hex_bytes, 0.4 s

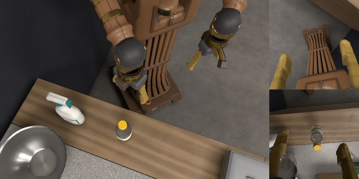R -5 639 266, 0 100 0, 77 0 -64, 100. L 261 690 400, 0 100 0, -91 0 -42, 100. Camera 970, 1 93 38, 100 -1 0

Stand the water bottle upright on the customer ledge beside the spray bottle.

done
